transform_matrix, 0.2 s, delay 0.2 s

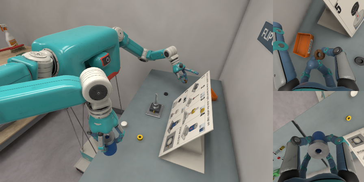R 399 -345 1081, 1 0 -100, 93 37 1, 44, tips 0 -28 123, 28 0 123, 0 29 122, -29 0 123. L 540 324 976, 63 -19 -75, -25 -97 4, 23, tips 0 20 123, 98 0 106, 0 -17 124, 17 0 79. Base. Camera 611 -556 1481, -36 73 -58, 90 44 0
right matrix: -0.366 0.930 0.015 0.399 0.930 0.366 0.002 -0.345 -0.004 0.014 -1.000 1.081; gripper: 0.044; thumb: 0.000 -0.028 0.123; index: 0.028 0.000 0.123; middle: 0.000 0.029 0.122; ring: -0.029 0.000 0.123
left matrix: 0.738 -0.246 0.629 0.540 -0.160 -0.968 -0.192 0.324 0.656 0.041 -0.754 0.976; gripper: 0.023; thumb: 0.000 0.020 0.123; index: 0.098 0.000 0.106; middle: 0.000 -0.017 0.124; ring: 0.017 0.000 0.079
base: 0.000 0.000 0.000

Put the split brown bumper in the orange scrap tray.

right matrix: -0.367 0.930 0.014 0.399 0.930 0.367 0.002 -0.345 -0.004 0.014 -1.000 1.081; gripper: 0.029; thumb: 0.000 -0.016 0.118; index: 0.010 -0.002 0.116; middle: -0.001 0.012 0.115; ring: -0.011 -0.002 0.116
left matrix: 0.777 -0.029 0.628 0.630 0.000 -0.999 -0.045 0.368 0.629 0.035 -0.777 0.953; gripper: 0.009; thumb: 0.000 0.014 0.121; middle: 0.000 -0.010 0.121; ring: 0.017 0.000 0.080
